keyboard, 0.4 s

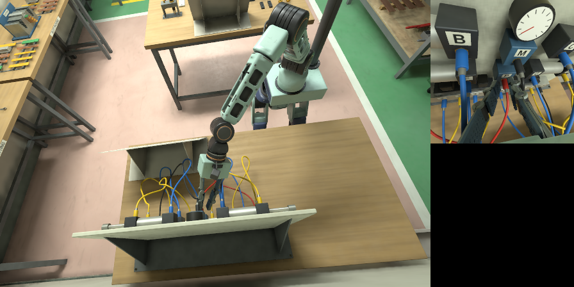R -115 738 135, -27 69 -67, -90 -43 -8, 24. Base. Camera 967, -10 89 45, 99 11 0

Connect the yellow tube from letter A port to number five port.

> d3 f10 s3 k3 q2 j10
